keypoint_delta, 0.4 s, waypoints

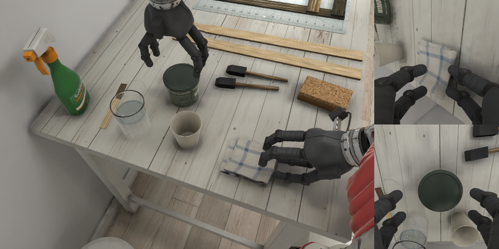R -61 438 472, 0 100 0, 93 0 -37, 97, tips 18 -57 147, 18 56 147, -18 57 147, -18 -57 147. L 135 519 256, -63 73 25, 68 68 -27, 30, tips 19 24 147, 18 -22 147, -18 -22 147, -18 22 146. Camera 561, -6 82 56, 100 8 0

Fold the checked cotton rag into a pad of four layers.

R500500500496500501504500498t500500500i500500500m500500500r500500500 L493460503547524480528536488t500500500i500499500m500499500r500501500
